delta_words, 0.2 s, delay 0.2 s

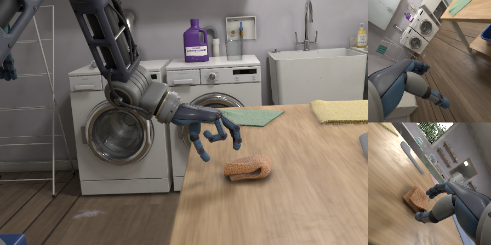R 54 264 917, 37 93 -5, 92 -38 -11, 50, tips 12 8 105, 20 70 106, 5 70 105, -8 34 55. L -370 103 961, 0 100 0, -7 0 -100, 81, tips 13 10 103, 18 -89 104, 3 -89 105, -11 -90 102. Camera 318, -1 22 98, 100 6 0

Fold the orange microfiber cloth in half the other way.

R left 12 up 18 away 15 tipaway 1 tipleft 7 open 1t500500500i500500500m500500500 L tipaway 0
